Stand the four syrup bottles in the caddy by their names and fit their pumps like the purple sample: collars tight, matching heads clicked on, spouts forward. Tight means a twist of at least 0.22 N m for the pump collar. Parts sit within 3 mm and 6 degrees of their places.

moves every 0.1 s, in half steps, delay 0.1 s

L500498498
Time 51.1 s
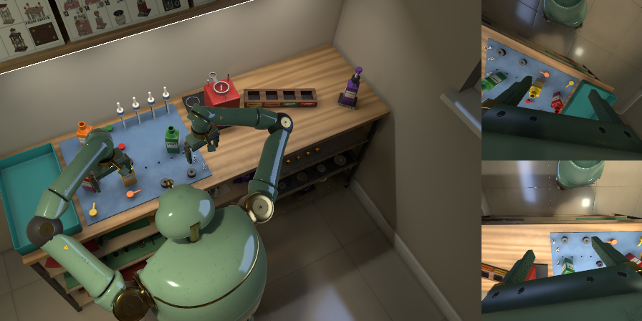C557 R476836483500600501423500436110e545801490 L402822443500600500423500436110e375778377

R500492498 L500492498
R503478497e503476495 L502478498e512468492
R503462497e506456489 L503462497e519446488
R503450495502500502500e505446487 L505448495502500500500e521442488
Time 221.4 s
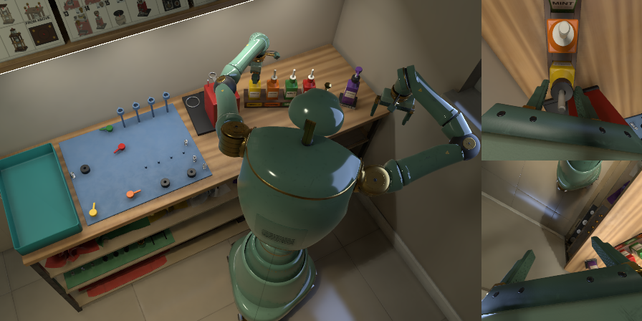C557 R652818514501600500406501533110e691780456 L531872615500600500482500402049e496820552

L498498498500532500482
L500498498500564500500
L500500500500588500500
L500500500500606500500
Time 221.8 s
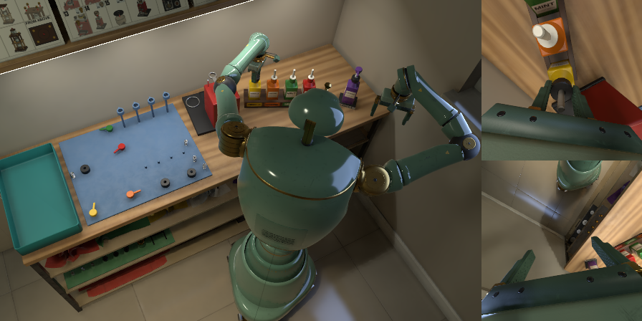C557 R652818514501600500406501533110e691780456 L530872615500600500435499424038e496821552

L500500500500612500500
L500500500500614500500
L500500500500614500500
L500500500500614500500
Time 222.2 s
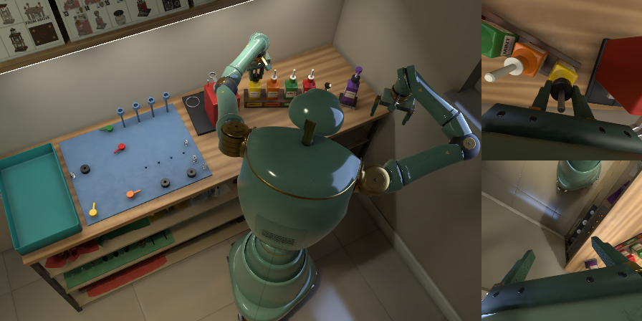C557 R652818514501600500406501533110e691780456 L530872615499600499400499502038e497822552

L500500500502614500500e496500499
L500500500502614500500
L500500500500612500500
L500500500500612500500
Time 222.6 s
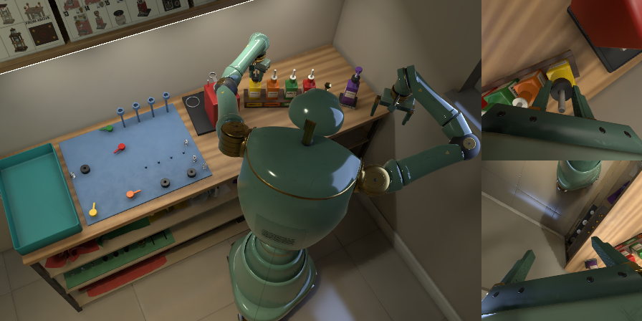C557 R652818514501600500406501533110e691780456 L530872615499600499437500578038e497823552

L500500500500614500500
L500500500500614500500
L500500498500614500500
L500500498500612498500
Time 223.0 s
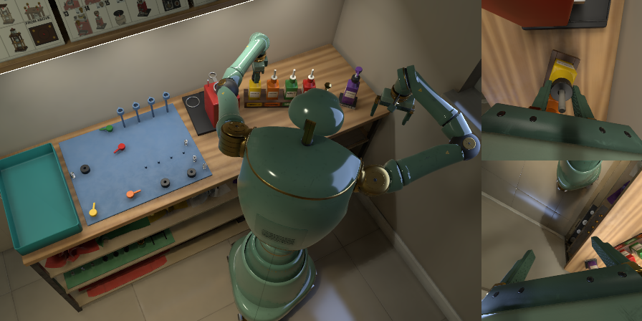C557 R652818514501600500406501533110e691780456 L530872615499600500520501598038e498824551

L500500500500612498500
L500500500500612500500
L500500500500614500500
L500500498500614498500
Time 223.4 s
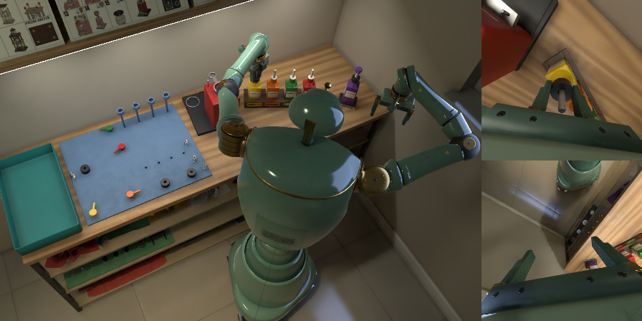C557 R652818514501600500406501533110e691780456 L530872615499600499582501558038e499825551

L500500498502614498500
L500500500500612500500
L500500500500614500500
L500500500500612498500
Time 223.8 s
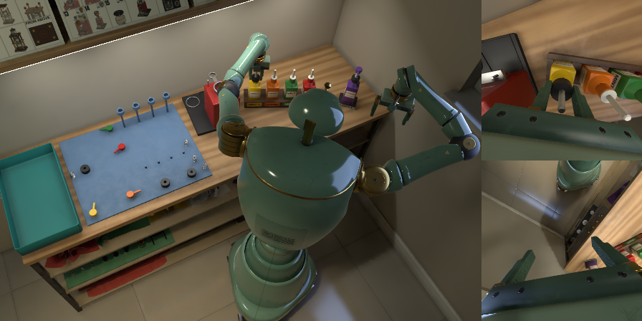C557 R652818514501600500406501533110e691780456 L530873615499600500593501463038e499826551

L500500498500594498500
L500500498500568500515
L500500500500512500511
L500498500500454498500
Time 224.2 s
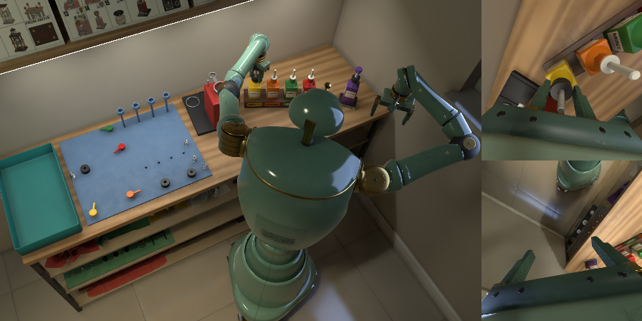C557 R652818514501600500406501533110e691780456 L531873615499600500575501434049e499827551

L500498500500414498500
L498498498500394500500
L500498498500388500500e493492503
L500498500500386500500
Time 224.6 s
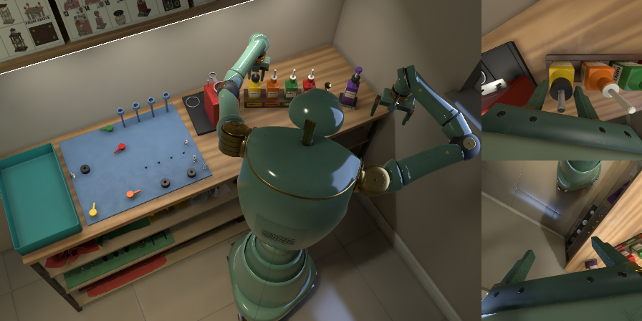C557 R652818514501600500406501533110e691780456 L531873615500600500600500503049e498826551

L498500500500386500500
L500500498500388500500
L500498498500388500500
L498498500500386500500
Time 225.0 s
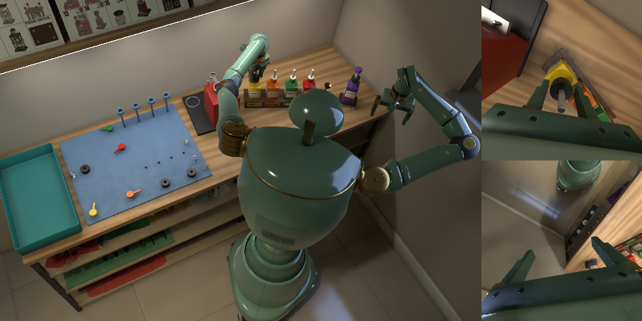C557 R652818514501600500406501533110e691780456 L531873615499600500553500585049e498825551

L498498500500386500500
L500498498500386500500
L500500498500386500500
L500500500500388500500
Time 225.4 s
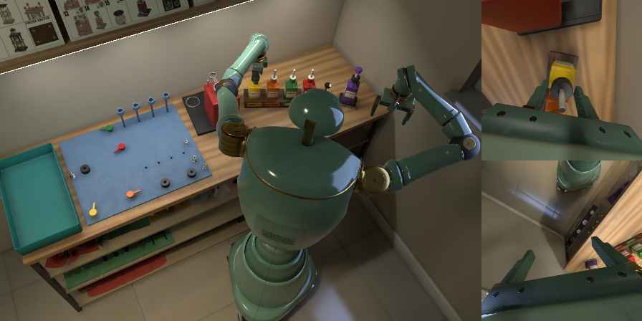C557 R652818514501600500406501533110e691780456 L531873615499600500479500598049e497824551

L500498500500388500500
L500498498500388500500
L498500498500386500500
L498500498500386498500
